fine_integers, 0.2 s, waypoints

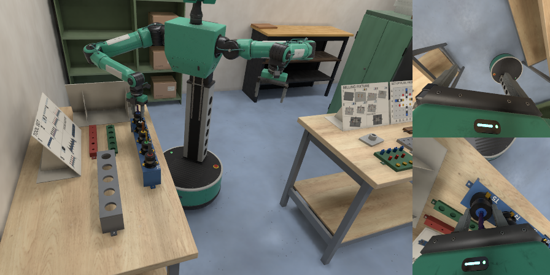R 469 -155 152, 0 0 -100, 2 100 0, 49. L 437 548 424, 0 0 -100, 0 -100 0, 110. Base. Camera 1658 648 960, -79 -25 -56, -36 93 9
46898,-15526,15194,244,31401,22,4937,43695,54844,42363,31398,10,-29,11000,0,0,0

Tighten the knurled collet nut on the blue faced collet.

46856,-15600,15237,7711,30482,121,3932,43678,54834,42384,31411,13,-10,11000,-16,-14,1
